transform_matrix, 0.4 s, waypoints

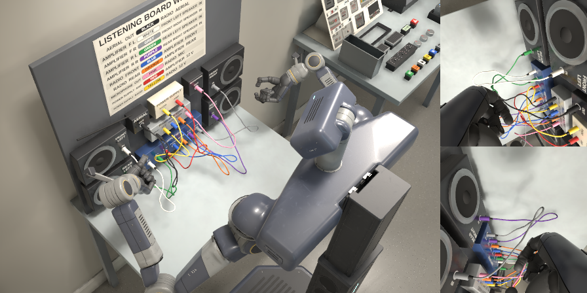R 513 -291 287, 61 79 7, -15 20 -97, 12, tips 17 28 106, 17 67 108, 7 44 74, -10 40 66, -21 39 59. L 478 236 381, 38 -92 -10, -9 -14 99, 13, tips 17 -27 106, 17 -67 108, 6 -44 74, -10 -40 66, -22 -39 60. Base. Camera -272 718 1571, 42 -45 -79, -71 -70 2
right matrix: 0.780 -0.148 0.608 0.513 -0.579 0.197 0.791 -0.291 -0.236 -0.969 0.068 0.287; gripper: 0.012; thumb: 0.017 0.028 0.106; index: 0.017 0.067 0.108; middle: 0.007 0.044 0.074; ring: -0.010 0.040 0.066; little: -0.021 0.039 0.059
left matrix: 0.921 -0.091 0.378 0.478 0.363 -0.143 -0.921 0.236 0.138 0.985 -0.098 0.381; gripper: 0.013; thumb: 0.017 -0.027 0.106; index: 0.017 -0.067 0.108; middle: 0.006 -0.044 0.074; ring: -0.010 -0.040 0.066; little: -0.022 -0.039 0.060
base: 0.000 0.000 0.000

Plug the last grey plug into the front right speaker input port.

right matrix: 0.779 -0.151 0.609 0.509 -0.572 0.228 0.788 -0.293 -0.258 -0.962 0.092 0.286; middle: 0.007 0.043 0.073
left matrix: 0.921 -0.091 0.378 0.478 0.364 -0.144 -0.920 0.237 0.138 0.985 -0.099 0.381; middle: 0.006 -0.044 0.073; little: -0.021 -0.039 0.060
